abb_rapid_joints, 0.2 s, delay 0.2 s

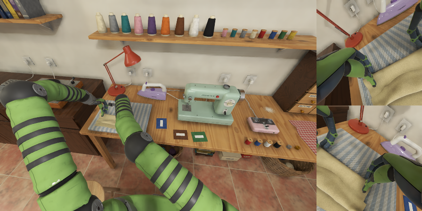R joints -65 94 -60 49 40 44 29, 653 324 55, -12 3 -99, 99 8 -11, 27, tips 15 20 147, 23 62 144, 6 62 144. L joints 29 38 0 89 5 19 -42, 664 517 54, -12 -2 -99, -99 7 11, 26, tips 15 -21 147, 23 -61 144, 6 -62 143. Torso joints 429. Camera 55 14 786, 71 9 -70, 13 -99 0
T_ROB_R: MoveAbsJ [-64.8,93.8,-60.2,48.8,40.1,44.2,28.8], vmax, fine, tool0;
T_ROB_R: g_MoveTo 26.7;
T_ROB_R: Set_thumb [14.8,20.1,146.7];
T_ROB_R: Set_index [23.2,61.8,143.6];
T_ROB_R: Set_middle [6.3,61.6,144.1];
T_ROB_L: MoveAbsJ [29.3,38.2,0.3,88.8,5.1,18.9,-42.2], vmax, fine, tool0;
T_ROB_L: g_MoveTo 25.8;
T_ROB_L: Set_thumb [15.1,-20.5,146.8];
T_ROB_L: Set_index [23.2,-61.1,143.8];
T_ROB_L: Set_middle [6.1,-61.7,143.3];
Set_torso [429.2];

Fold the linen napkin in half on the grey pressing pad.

T_ROB_R: MoveAbsJ [-64.2,94.4,-60.2,47.9,40.0,44.0,29.1], vmax, fine, tool0;
T_ROB_R: g_MoveTo 26.3;
T_ROB_R: Set_thumb [14.6,19.5,146.6];
T_ROB_R: Set_index [23.2,61.9,143.9];
T_ROB_R: Set_middle [6.0,62.2,143.6];
T_ROB_L: MoveAbsJ [29.7,38.9,0.6,88.4,5.1,18.6,-42.5], vmax, fine, tool0;
T_ROB_L: Set_thumb [15.2,-19.9,146.8];
T_ROB_L: Set_index [23.2,-61.0,143.8];
T_ROB_L: Set_middle [6.1,-62.6,143.6];
